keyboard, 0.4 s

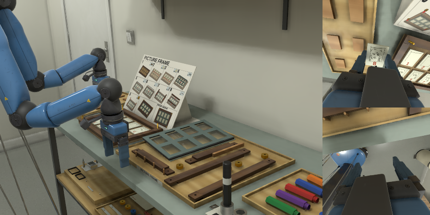R -171 529 1116, 0 100 0, 56 0 -83, 94. L -321 552 1837, 0 100 1, 61 0 -79, 55. Base. Camera 1470, -2 31 95, 100 5 0

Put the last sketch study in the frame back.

L> d19 f1 s79 e1 x6
